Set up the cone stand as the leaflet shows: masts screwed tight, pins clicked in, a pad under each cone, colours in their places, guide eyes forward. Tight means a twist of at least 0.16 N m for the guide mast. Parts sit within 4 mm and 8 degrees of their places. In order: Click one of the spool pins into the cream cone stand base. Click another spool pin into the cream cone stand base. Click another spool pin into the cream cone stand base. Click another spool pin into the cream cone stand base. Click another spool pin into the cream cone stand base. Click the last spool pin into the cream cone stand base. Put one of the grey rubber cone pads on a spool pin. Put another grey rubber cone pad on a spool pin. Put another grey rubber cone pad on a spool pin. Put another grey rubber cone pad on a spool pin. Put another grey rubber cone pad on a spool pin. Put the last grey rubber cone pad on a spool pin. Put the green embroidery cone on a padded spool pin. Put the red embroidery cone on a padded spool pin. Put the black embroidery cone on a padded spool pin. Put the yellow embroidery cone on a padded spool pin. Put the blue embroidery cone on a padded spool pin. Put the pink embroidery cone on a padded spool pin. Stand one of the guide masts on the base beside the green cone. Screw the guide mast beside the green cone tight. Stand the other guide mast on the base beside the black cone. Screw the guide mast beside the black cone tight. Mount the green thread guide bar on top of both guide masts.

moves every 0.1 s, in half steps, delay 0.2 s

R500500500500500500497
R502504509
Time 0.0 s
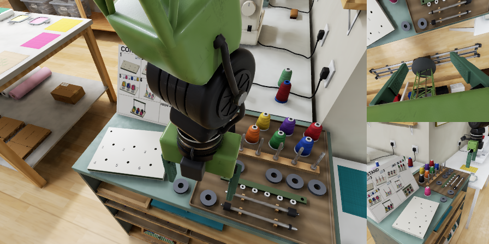C547 R503598301500600500594500465104e465432263

R507508522500500500490
R517516543
R523524561500500500492
R528528574
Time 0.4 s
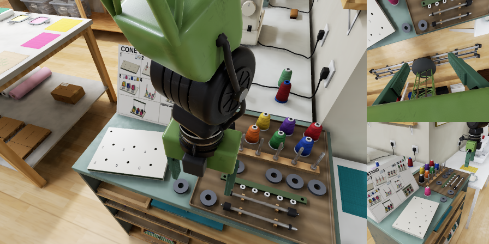C547 R505600307500600500594500465091e467434267

R529530580500500500491
R530528583
R530528583500500500491
R531530581
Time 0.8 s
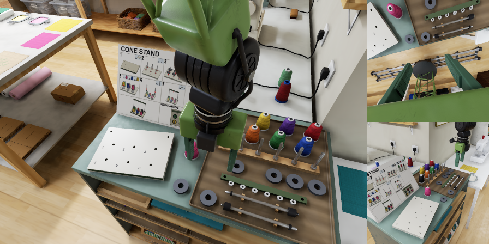C547 R510606322500600500594500465077e471443278

R531532581502500498491
R530532583
R531532581502500498491
R531530581500500500500
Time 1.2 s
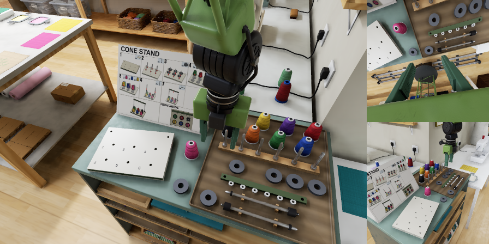C547 R517612340500600500594500465061e476453289

R528530584500500500493
R526536582
R525548571502500498495
R525558559
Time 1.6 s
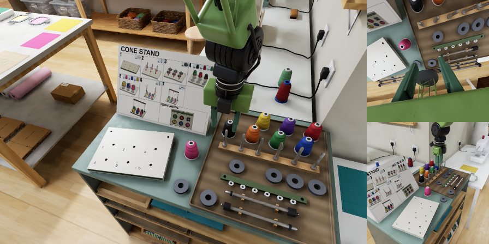C547 R523619357499600499594500465047e479465301

R521562552
R515556542
R511544531
R507526516
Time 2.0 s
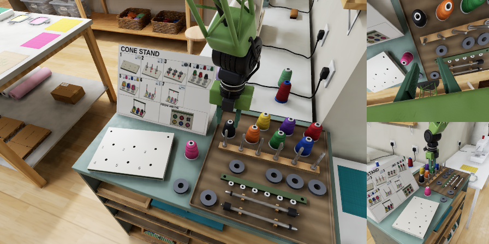C547 R528632369500600500594500465042e484478310

R503510507500500500503
hold
hold
R500500498500500500495
